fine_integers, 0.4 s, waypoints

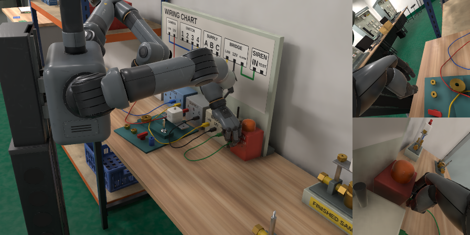R 575 -12 65, 12 4 -99, 25 -97 -1, 5, tips 16 35 123, 24 56 125, 6 58 124, -14 43 56. L 222 228 177, 0 0 -100, 84 -54 0, 22, tips 16 -27 123, 25 -65 125, 6 -66 124, -13 -40 67. Base. Camera 74 -1092 747, 23 86 -45, 97 -25 2
57534,-1216,6525,-30876,-3922,-1947,538,1556,3497,12322,2431,5619,12467,560,5751,12404,-1358,4303,5632,22245,22755,17692,-27543,-15060,-50,2158,1642,-2745,12323,2516,-6535,12517,560,-6572,12423,-1310,-4027,6688,0,0,0

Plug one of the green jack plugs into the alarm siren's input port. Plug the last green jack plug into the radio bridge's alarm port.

57380,-1314,6569,-30867,-3923,-1956,0,2400,7350,10273,2237,3228,11244,560,3877,11412,-1347,4307,5624,22426,22806,17628,-27538,-15057,-15,2186,1652,-2751,12324,2560,-6535,12517,560,-6528,12440,-1312,-4026,6698,26,0,13
